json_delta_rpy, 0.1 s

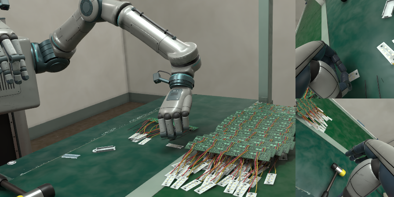R 553 1 229, 0 0 -100, 93 36 0, 93, tips 15 -10 122, 21 103 119, 4 105 123, -13 105 119, -28 101 98. L 630 347 13, 7 5 -100, -55 83 0, 0, tips 17 -41 104, 20 -54 103, 7 -36 87, -8 -31 78, -18 -32 70. Camera 1302 -71 331, -86 45 -25, 48 87 -8

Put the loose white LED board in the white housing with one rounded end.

{"right": {"position": {"x": 0.0, "y": -0.1, "z": 0.0}}, "left": {"position": {"x": 0.0, "y": -0.1, "z": 0.0}, "grip": 0.01, "thumb": {"thumb_x": -0.2, "thumb_y": 3.9, "thumb_z": 0.7}, "index": {"index_x": -1.1, "index_y": -4.0, "index_z": 1.5}}}
